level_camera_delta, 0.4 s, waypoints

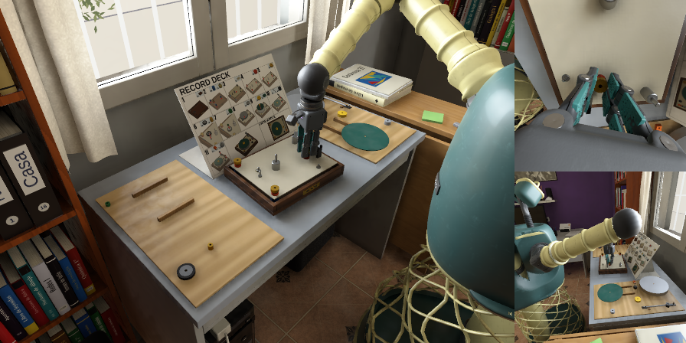R 151 648 960, 0 100 0, -31 0 95, 20. Base. Camera 734, -1 61 79, 100 1 0

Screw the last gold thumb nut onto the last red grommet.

R500502500500521500480 B500500500
